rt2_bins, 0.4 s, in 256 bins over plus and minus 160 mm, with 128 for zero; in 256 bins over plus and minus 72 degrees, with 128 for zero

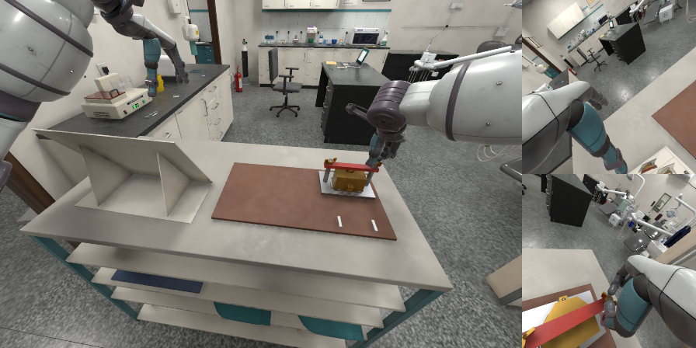R 846 -188 120, 0 0 -100, 77 -64 0, 5, tips 24 38 133, 27 73 136, 9 55 83. L 736 459 348, 0 0 -100, -100 0 0, 119, tips 21 14 152, 30 -130 154, 6 -130 154. Camera 223 25 507, 75 22 -63, 29 -96 0

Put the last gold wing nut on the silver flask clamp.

0 128 128 127 128 128 128 242 128 124 129 127 132 129 128 128 128 128 128 128 128 128 128 0 128 128 128 128 128 128 128 128 128
